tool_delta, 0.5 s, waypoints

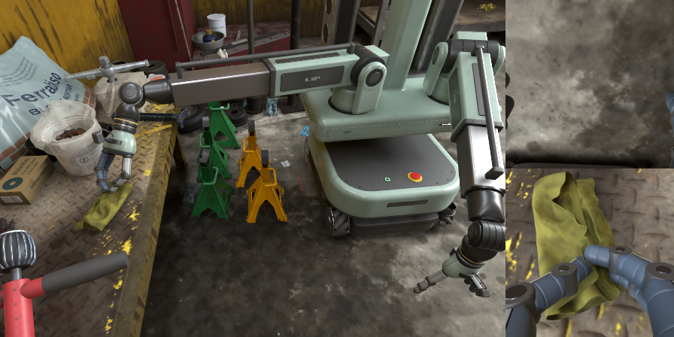R -391 548 537, -24 67 -70, -93 5 37, 4, tips 0 -6 144, 12 4 143, -12 25 149. L 499 828 389, 0 100 0, -100 0 -8, 126, tips 0 75 145, 12 -74 147, -12 -74 147. Camera 1024, -3 68 73, 100 4 0

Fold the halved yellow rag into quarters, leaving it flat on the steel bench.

R494498505482497478498t500503499i500496498m500504501 L500500500
